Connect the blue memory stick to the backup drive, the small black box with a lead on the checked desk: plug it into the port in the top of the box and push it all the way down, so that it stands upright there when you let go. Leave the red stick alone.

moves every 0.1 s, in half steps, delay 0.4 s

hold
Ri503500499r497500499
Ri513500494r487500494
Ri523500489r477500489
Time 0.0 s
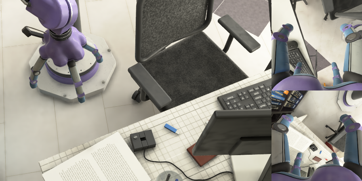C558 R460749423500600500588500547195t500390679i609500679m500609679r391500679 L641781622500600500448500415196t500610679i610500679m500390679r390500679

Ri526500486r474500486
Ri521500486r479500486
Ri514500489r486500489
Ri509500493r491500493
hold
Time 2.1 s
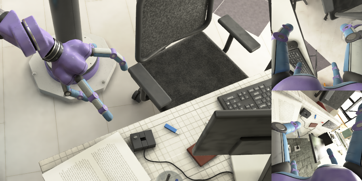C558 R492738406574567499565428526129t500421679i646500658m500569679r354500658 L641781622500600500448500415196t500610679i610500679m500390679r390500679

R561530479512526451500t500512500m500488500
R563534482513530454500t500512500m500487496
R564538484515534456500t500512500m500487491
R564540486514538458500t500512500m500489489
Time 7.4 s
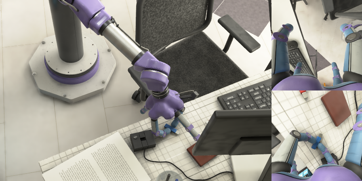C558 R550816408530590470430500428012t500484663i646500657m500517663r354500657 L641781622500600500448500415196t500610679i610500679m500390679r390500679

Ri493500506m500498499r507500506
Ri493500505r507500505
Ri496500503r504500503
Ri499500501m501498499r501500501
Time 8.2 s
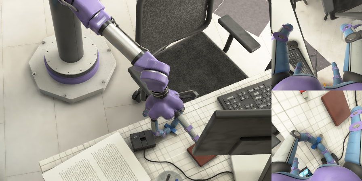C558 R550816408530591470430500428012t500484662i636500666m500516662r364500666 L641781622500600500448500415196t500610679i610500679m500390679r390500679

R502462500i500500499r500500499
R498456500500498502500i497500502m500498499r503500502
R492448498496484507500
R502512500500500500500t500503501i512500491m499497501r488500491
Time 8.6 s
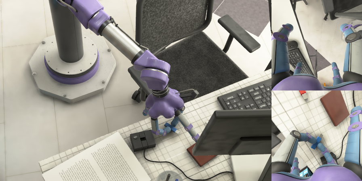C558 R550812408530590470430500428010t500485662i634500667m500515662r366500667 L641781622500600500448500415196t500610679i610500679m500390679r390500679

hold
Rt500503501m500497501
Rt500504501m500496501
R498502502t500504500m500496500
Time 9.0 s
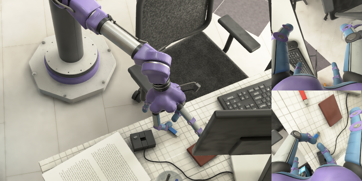C558 R549806408530591470433498426006t500487661i635500666m500513661r365500667 L641781622500600500448500415196t500610679i610500679m500390679r390500679

R500504498500504498500t500490500i501500499m500509500r499500499
R503506494499510496500t500488499m500515500
R506512491497514495500t500487500
R505522495496512497500
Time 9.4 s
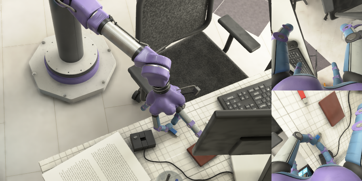C558 R550809408530591470431499428000t500491663i645500658m500509663r355500658 L641781622500600500448500415196t500610679i610500679m500390679r390500679

R502526500498508498500
R500526502
R500518500
R500512498
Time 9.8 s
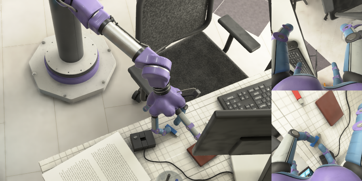C558 R551811406530589467425500434026t500478663i646500658m500523663r354500657 L641781622500600500448500415196t500610679i610500679m500390679r390500679

hold
R500504500
hold
Rt500499500
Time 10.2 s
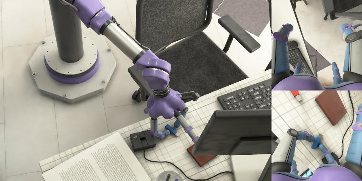C558 R551816406530589466424501435027t500477663i646500658m500524663r354500657 L641781622500600500448500415196t500610679i610500679m500390679r390500679

hold
Rt500505500m500495500
Rt500504500
Rt500504500
Rt500504500m499496500
Rt500504501m499496501
Rt500504501m499496501
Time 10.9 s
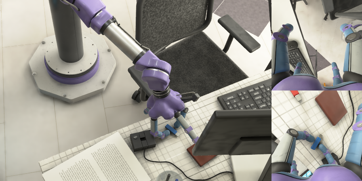C558 R551816406530589466424501435023t500479662i646500658m501522662r354500657 L641781622500600500448500415196t500610679i610500679m500390679r390500679

Rt500502501m500499501
Rt500501499i498500502m500498498r502500502
R498504502t500501498i493500506m500497497r507500506
R495504503t500503498m500495497
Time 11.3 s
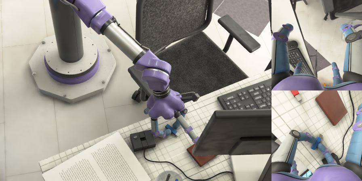C558 R551816406530589466424501435013t500484663i646500658m500517663r354500657 L641781622500600500448500415196t500610679i610500679m500390679r390500679

R495504507i492500506r508500506
R494504511i492500506r508500506
R493504515i492500506r508500506
R490504518i492500505r508500505
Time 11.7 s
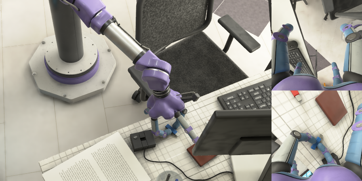C558 R551816407530589466424501435011t500485662i642500661m500516662r358500661 L641781622500600500448500415196t500610679i610500679m500390679r390500679

R488504518
R491504513
R495502507i497500502m499496498r503500502
hold
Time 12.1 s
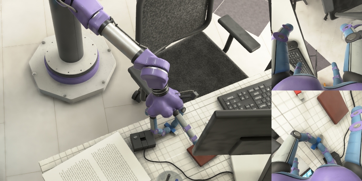C558 R549816409530589466424501435011t500485662i633500668m501516662r367500668 L641781622500600500448500415196t500610679i610500679m500390679r390500679

hold
hold
R498500500
R498496498
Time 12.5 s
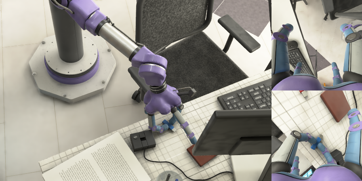C558 R548816411530589466424501435011t500485662i628500671m500516662r372500671 L641781622500600500448500415196t500610679i610500679m500390679r390500679

R500488498
R502478498t500502499i502500499m500497498r498500499
R500472500i503500498r497500498
R500468500i504500498r496500498
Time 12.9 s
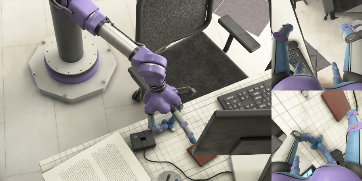C558 R548816411530589466424501435011t500485663i626500672m500516663r374500672 L641781622500600500448500415196t500610679i610500679m500390679r390500679

R500464500i503500498r497500498
R500458500500498502500
R494450499496482509500
R488448498492464519500
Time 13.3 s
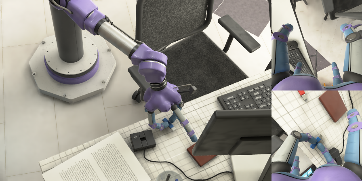C558 R548810411530589466424501435009t500486663i629500670m500515662r371500670 L641781622500600500448500415196t500610679i610500679m500390679r390500679

R481462494489446526500
R479480492486434532500
R478490489488428532500
R477494491488426532500
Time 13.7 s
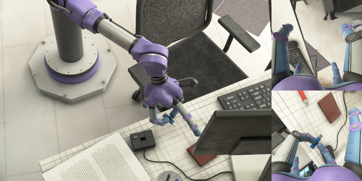C558 R546800411529590467433494426009t500486663i630500669m500515662r369500669 L641781622500600500448500415196t500610679i610500679m500390679r390500679

R475496491490426533500t500502498
R477498493490426531500i498500501m500497498r502500501
R477498491490426529500r503500502
R475504493492426529500i497500502
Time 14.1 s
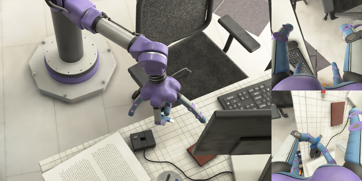C558 R541797410524593471482475405009t500486663i631500669m500515662r369500669 L641781622500600500448500415196t500610679i610500679m500390679r390500679

R477506493494426529500r502500501
R477510493495424527500i498500501
R477512493495424526500
R475514493497424524500
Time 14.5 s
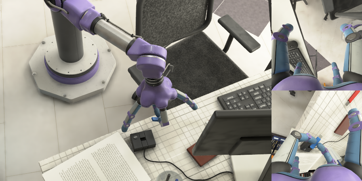C558 R536797408518595475540470413009t500486662i628500670m500515662r372500671 L641781622500600500448500415196t500610679i610500679m500390679r390500679

R475514493499424524500
R475514491500422522500
R477518493500422522500
R477518493500426520500
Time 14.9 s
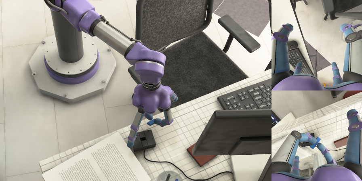C558 R531800407511597480585480451009t500486662i626500672m500515662r373500671 L641781622500600500448500415196t500610679i610500679m500390679r390500679

R483514495501440515500
R488510498502458511500
R494504499501478506500
hold
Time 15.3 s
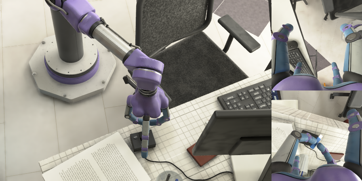C558 R525803406505599485600495505009t500486662i626500671m500515662r373500671 L641781622500600500448500415196t500610679i610500679m500390679r390500679

hold
Rt500501499i501500499m501498499r499500500
Ri503500498r498500499
Ri504500498r497500498
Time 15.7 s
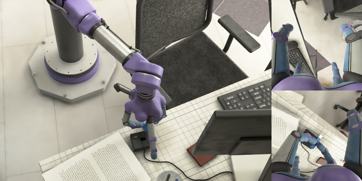C558 R524805405503599487597500525009t500486662i626500671m500515662r373500671 L641781622500600500448500415196t500610679i610500679m500390679r390500679

R500502500m500498499
R501510504500498500500
R500518508
R498522508
R499520504
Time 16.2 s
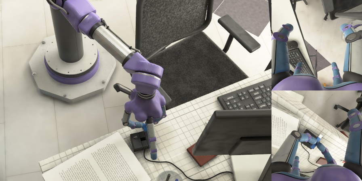C558 R524805405503599487597500525009t500486662i630500669m500515662r371500670 L641781622500600500448500415196t500610679i610500679m500390679r390500679

R500516500
R502512498
R501510496
R501512496
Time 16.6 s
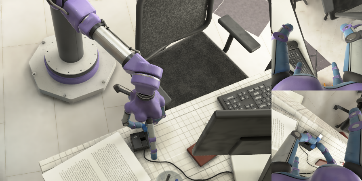C558 R523808406503599487597500526009t500486662i631500669m500515662r370500669 L641781622500600500448500415196t500610679i610500679m500390679r390500679

R501512496
R501514494i501500499m499498499r499500499
R501516496
R498516498
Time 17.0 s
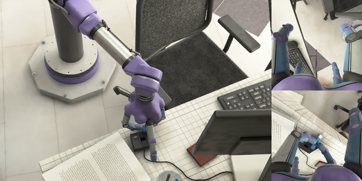C558 R524811406503599487597500526010t500485662i631500669m500515662r370500669 L641781622500600500448500415196t500610679i610500679m500390679r390500679

Ri499500500m497497500r500500501
R498510500500500500500t500503499i498500502r502500502
Ri497500502m499496498r504500502
Rt500503499i497500502
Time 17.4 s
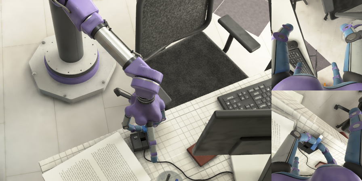C558 R524812405503599487597500526010t500485661i631500669m501515661r369500668 L641781622500600500448500415196t500610679i610500679m500390679r390500679

Rr502500501
R498500502
R496492501500500500500
R496482501496500499500
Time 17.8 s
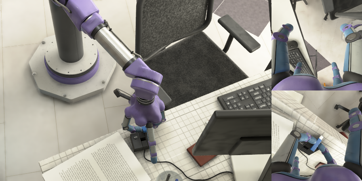C558 R524813405504599486597500526011t500485662i629500670m500516662r372500670 L641781622500600500448500415196t500610679i610500679m500390679r390500679

R498470500490500498500t500503499
R499464496487500495500t500502499i501500499r499500499
R501464486483500495500i502500499r498500499
R499472473481500494500t500503498i501500499m500495497r499500499
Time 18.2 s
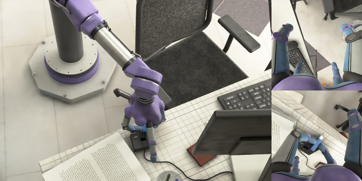C558 R524812405504599486597500526012t500485663i627500671m500516663r373500671 L641781622500600500448500415196t500610679i610500679m500390679r390500679

R499482463483500495500i500500501r500500501
R499490453486500497500i499500501r501500501
R502494449492500498500i501500500m500496498r499500500
R502498458496500499500i501500499r499500499
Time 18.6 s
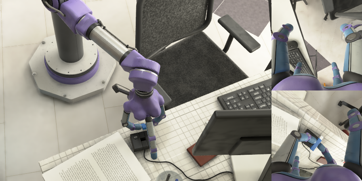C558 R524804403507597475597500526012t500484663i629500670m499516663r371500670 L641781622500600500448500415196t500610679i610500679m500390679r390500679

R501500472i502500498r498500498
R500500488
hold
R500500500
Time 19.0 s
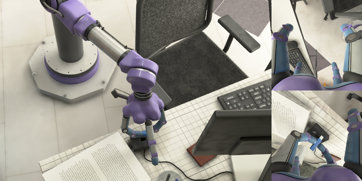C558 R524802393509594468597500526012t500485663i629500670m500516663r371500670 L641781622500600500448500415196t500610679i610500679m500390679r390500679

hold
Ri501500500r502500501
Rr504500502
hold
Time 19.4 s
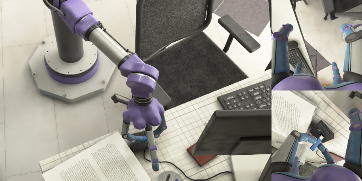C558 R524802390509594467597500526012t500485663i630500669m500516663r370500669 L641781622500600500448500415196t500610679i610500679m500390679r390500679

Rr504500502
Rr504500502
hold
Rr504500502
Rr504500502
Rr504500502
Rr504500502
Rr504500502
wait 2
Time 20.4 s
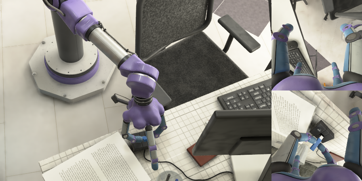C558 R524802390509594467597500526012t500485663i632500669m500516663r380500674 L641781622500600500448500415196t500610679i610500679m500390679r390500679

R504508493
R507514487
R505514493
R499510504
R497510506
R497508504
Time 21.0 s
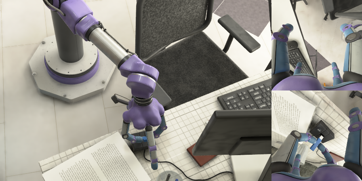C558 R524804389509594467597500526012t500485663i632500669m500516663r383500675 L641781622500600500448500415196t500610679i610500679m500390679r390500679

R499502506
R496498509
R496498511
R495500513
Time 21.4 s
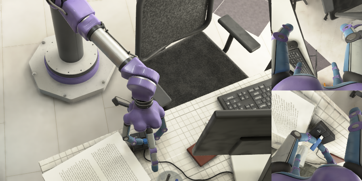C558 R524806390509594467597500526012t500485663i632500669m500516663r383500675 L641781622500600500448500415196t500610679i610500679m500390679r390500679

R495500513
R495500513
R495500513
R498500512
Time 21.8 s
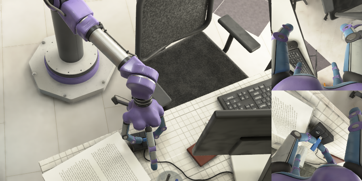C558 R524806392509594467597500526012t500485663i632500669m499516663r383500675 L641781622500600500448500415196t500610679i610500679m500390679r390500679

R498502510
R499502506
hold
hold
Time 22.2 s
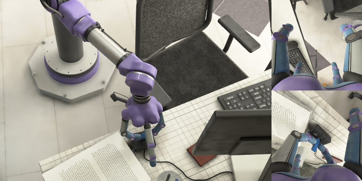C558 R523806394509594467597500526011t500485663i632500669m499516663r383500675 L641781622500600500448500415196t500610679i610500679m500390679r390500679

R501498496
R502498492
hold
hold
